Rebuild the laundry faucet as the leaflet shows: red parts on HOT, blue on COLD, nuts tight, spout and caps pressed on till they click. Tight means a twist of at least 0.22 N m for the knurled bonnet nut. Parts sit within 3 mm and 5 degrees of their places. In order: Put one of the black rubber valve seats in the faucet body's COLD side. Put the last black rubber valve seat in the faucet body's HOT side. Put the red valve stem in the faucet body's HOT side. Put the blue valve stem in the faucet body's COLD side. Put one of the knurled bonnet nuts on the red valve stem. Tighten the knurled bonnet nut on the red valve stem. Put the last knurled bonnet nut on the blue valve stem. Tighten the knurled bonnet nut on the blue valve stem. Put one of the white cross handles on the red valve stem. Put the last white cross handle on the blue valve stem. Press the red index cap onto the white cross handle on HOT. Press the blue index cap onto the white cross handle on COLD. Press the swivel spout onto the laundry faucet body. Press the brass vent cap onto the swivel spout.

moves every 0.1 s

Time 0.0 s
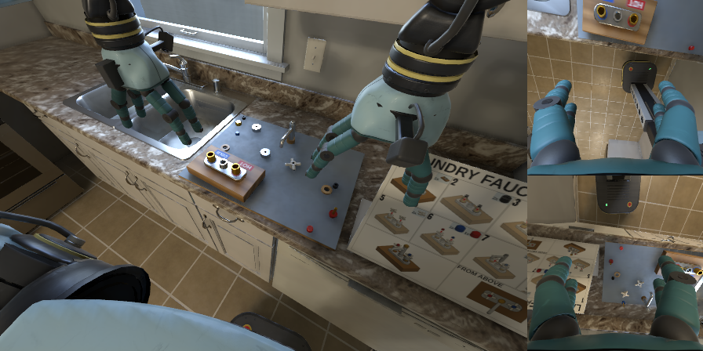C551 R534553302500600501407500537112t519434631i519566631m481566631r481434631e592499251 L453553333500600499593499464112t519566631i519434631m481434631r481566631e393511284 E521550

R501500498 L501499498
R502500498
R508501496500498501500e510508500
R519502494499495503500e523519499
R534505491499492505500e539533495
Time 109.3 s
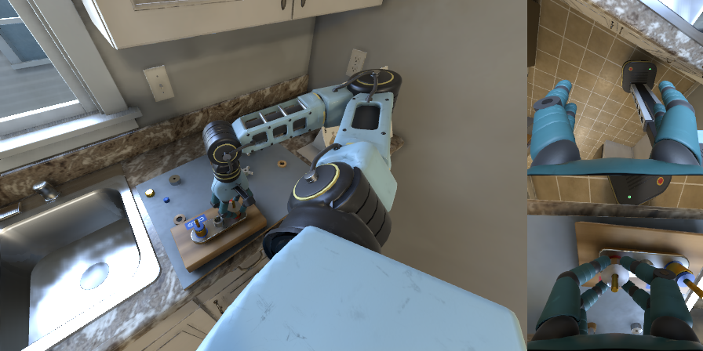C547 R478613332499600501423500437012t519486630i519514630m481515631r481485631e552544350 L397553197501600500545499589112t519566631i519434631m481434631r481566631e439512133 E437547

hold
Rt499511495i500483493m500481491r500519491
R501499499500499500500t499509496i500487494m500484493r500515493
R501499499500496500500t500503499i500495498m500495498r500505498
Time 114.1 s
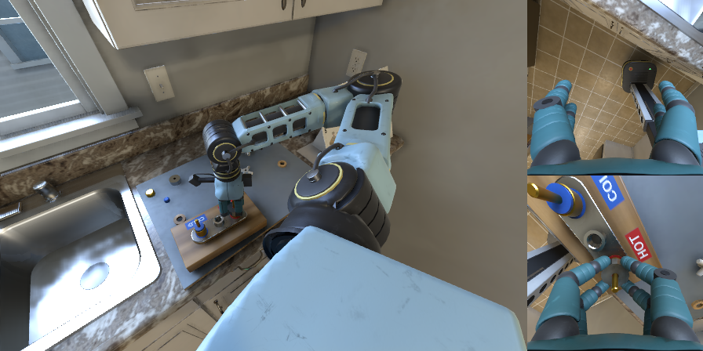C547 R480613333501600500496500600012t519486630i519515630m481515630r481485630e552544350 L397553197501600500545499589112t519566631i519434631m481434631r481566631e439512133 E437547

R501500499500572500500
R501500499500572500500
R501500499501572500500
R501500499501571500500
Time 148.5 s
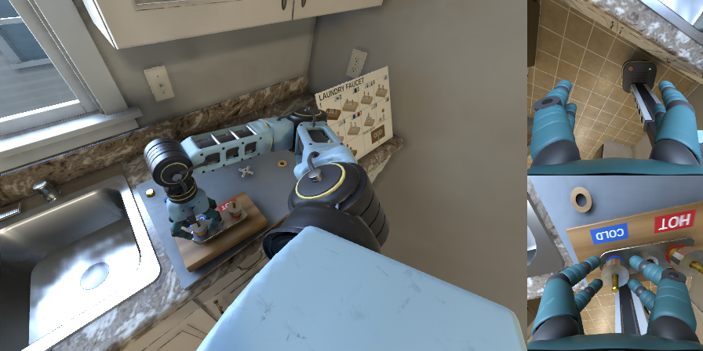C547 R459613317501600500587499550037t519473631i519527631m481527631r481473631e524565355 L397553197501600500545499589112t519566631i519434631m481434631r481566631e440512133 E437547

R501500499500429500500
R501500499500429500500
R501500500500428500500
R501499500500428500500
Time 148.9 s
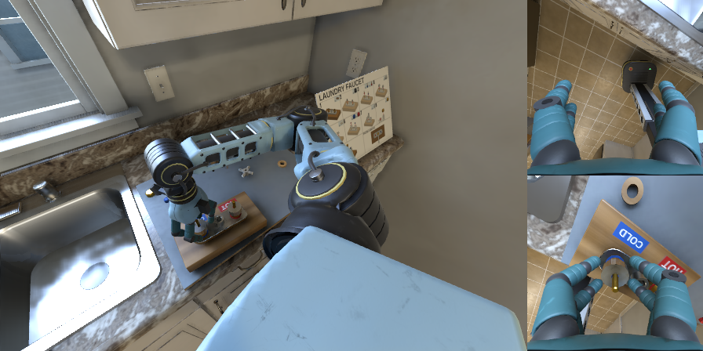C547 R459613318501600500527500596037t519473631i519527631m481527631r481473631e524565355 L397553197501600500545499589112t519566631i519434631m481434631r481566631e440512133 E437547

R501499500500428500500
R501499500500429500500
R501499500500429500500
R501500500500429500500
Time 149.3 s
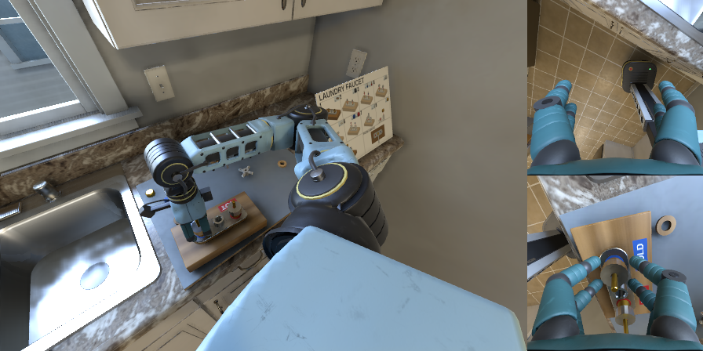C547 R459613319501600501452500588037t519473631i519527631m481527631r481473631e524564355 L397553197501600500545499589112t519566631i519434631m481434631r481566631e440512133 E437547

R501500500500429500500
R501500500500429500500t500504500i500496500m500497500r500503500
R501499500500429500500t500504499i500494499m500494499r500506499
R501499500500432500500t500503500i500497500m500497500r500503500
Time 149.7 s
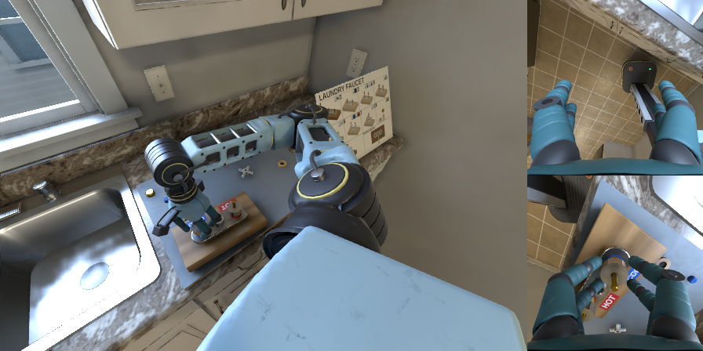C547 R458613319500600501404500529032t519476631i519524631m481524631r481476631e525563355 L397553197501600500545499589112t519566631i519434631m481434631r481566631e440512133 E437547

R501499499500450500500t500505499i500493499m500493499r500507499
R501500499500471500500t500499500i500501500m500501500r500499500
Rt500499501i500501501m500501501r500499501
Rt500504501i500497501m500497501r500503501
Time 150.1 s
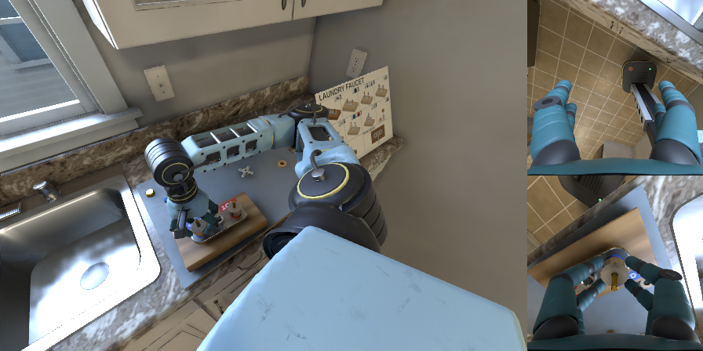C547 R457613319499600501401499486028t519477631i519522631m481522630r481478630e525563356 L397553197501600500545499589112t519566631i519434631m481434631r481566631e440512133 E437547

Rt500510501i500491501m500491501r500509501
Rt500503499i500495499m500496499r500504499
Rt500506497i500489496m500490496r500510496
R501499500500500500500t500510495i500484493m500486494r500514494
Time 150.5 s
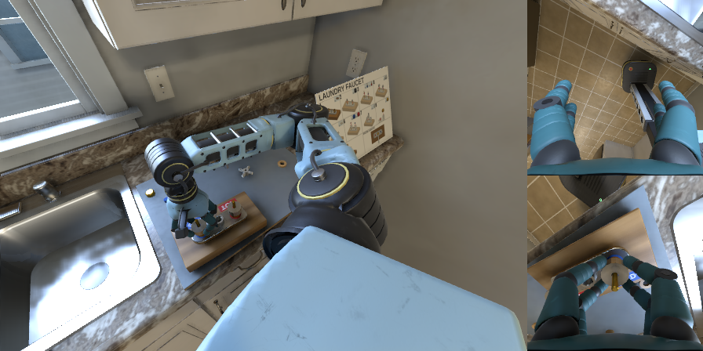C547 R457613319499600501401500485020t519482631i519518631m481517630r481483630e524563356 L397553197501600500545499589112t519566631i519434631m481434631r481566631e440512133 E437547

R501499500i500485494m500487495r500513495
R501499500500503500500t500509497m500490496r500511496
R501499500500522500500r500510496e500497501
R501499499500544500500
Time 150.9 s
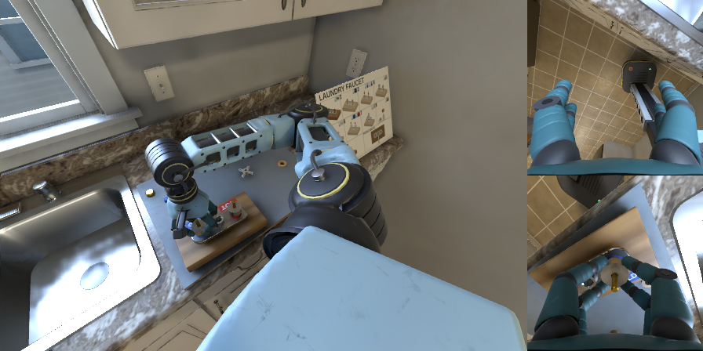C547 R457613319500600501400500496017t519483630i519516631m481514630r481485630e525563356 L397553197501600500545499589112t519566631i519434631m481434631r481566631e440512133 E437547

R501498500500562500500
R501498500500570500500t499510496i500484493m500488495r500512495
R501499500500573500500t499511496i500482492m500486494r500514494
R501499500500574500500t499512495i500480491m500484493r500517493
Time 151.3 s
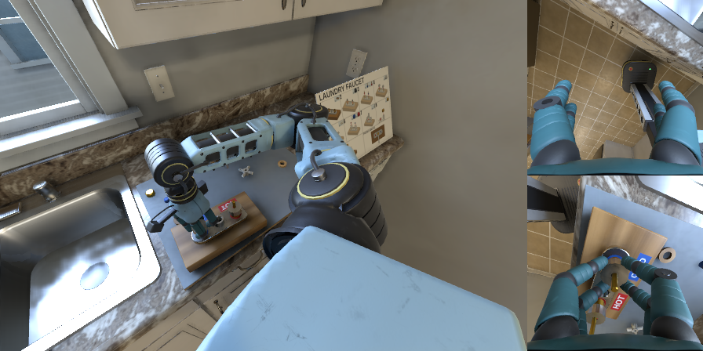C547 R458613319501600501424500565016t519483630i519515630m481514629r481485630e524563355 L397553197501600500545499589112t519566631i519434631m481434631r481566631e440512133 E437547

R501499500500574500500i500481491
R501499499500574500500
R500498499500574501500
R500498499501575501500
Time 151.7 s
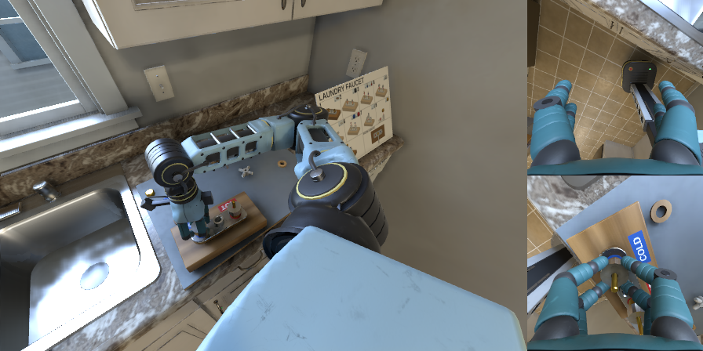C547 R459613319501600500494500600015t519484630i519515630m481513629r481486630e524564355 L397553197501600500545499589112t519566631i519434631m481434631r481566631e439512133 E437547

R500498500501575500500
R500498500500575500500
R500498500500574500500
R500498500500574500500
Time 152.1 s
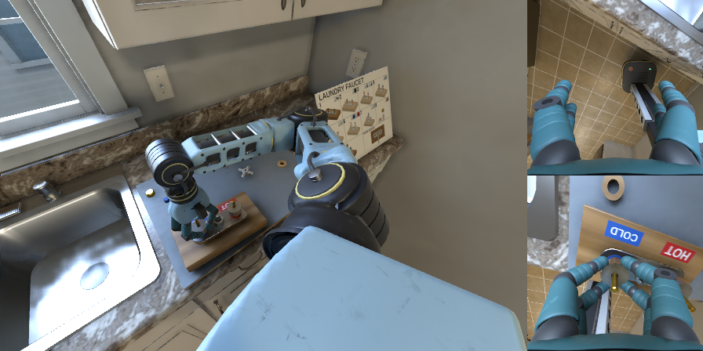C547 R459614318501600499568500574015t519484630i519515630m481513629r481486630e524565355 L397553197501600500545499589112t519566631i519434631m481434631r481566631e439512133 E437547

R500498501501574500500e498499500
R500498501501571500500
R500498501501552501500
R500498501500531501500
